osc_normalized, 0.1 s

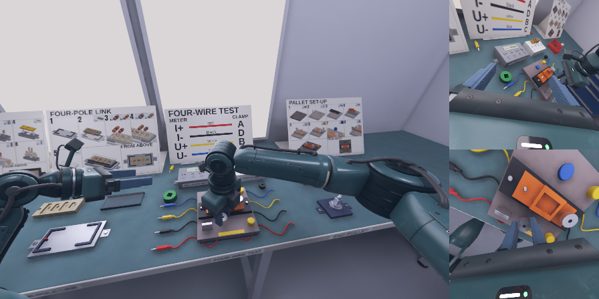R 406 70 57, 1 0 -100, 89 -45 1, 25. L 415 311 165, 72 -56 -40, -48 -83 28, 110. Base. Camera 118 15 459, 85 14 -51, 17 -99 0

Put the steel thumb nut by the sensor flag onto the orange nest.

[0.023, 0.023, 0.066, 0.001, -0.003, -0.055, 1.00, 0.000, 0.000, 0.000, 0.000, 0.000, 0.000, -1.00, 0.000, 0.000, 0.000]
